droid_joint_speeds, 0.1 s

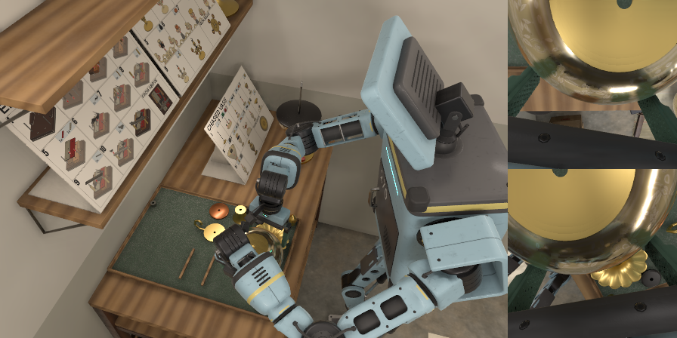R joints 70 11 -66 97 62 -101 13, 419 16 200, 7 13 -99, 88 -47 0, 110. L joints 73 29 -62 87 75 -100 -66, 488 148 200, -7 -14 -99, -89 46 0, 110. Torso joints 517. Base. Camera 418 722 1274, 3 -67 -74, -100 -4 -1

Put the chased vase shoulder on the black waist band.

[0.17, -0.03, 0.13, -0.07, 0.15, -0.14, -0.04, 0.00, 0.19, -0.10, 0.06, -0.13, 0.09, -0.16, 0.01, 0.01, 0.000, 0.000, 0.000, 0.00]
